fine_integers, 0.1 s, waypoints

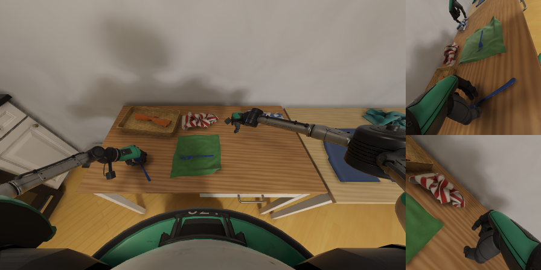R 584 -178 923, 6 1 -100, 99 14 7, 26, tips 15 18 124, 15 75 126, 7 44 74, -10 40 66, -22 39 60. L 401 333 855, 9 6 -99, -59 81 0, 23, tips 15 -28 124, 24 -66 126, 7 -66 126, -10 -40 66, -21 -39 60. Base. Head 0 52. Camera 76 0 1502, 62 0 -79, 0 -100 0
58357,-17813,92323,20277,23413,753,2631,1530,1818,12412,1528,7536,12561,656,4361,7411,-1019,3982,6621,-2162,3924,5997,40070,33263,85492,-9466,28906,431,2304,1518,-2767,12443,2359,-6590,12574,652,-6551,12557,-968,-4038,6607,-2115,-3911,5973,0,0,0,-11,9063

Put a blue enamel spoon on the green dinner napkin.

58398,-17739,92231,20276,23413,753,2720,1534,1829,12420,1548,7546,12488,658,4329,7349,-1020,3981,6629,-2096,3951,5829,39786,33160,84350,-9485,29030,306,2308,1513,-2753,12444,2393,-6609,12564,649,-6559,12554,-969,-4039,6609,-2113,-3919,5950,-12,-30,0,153,8945
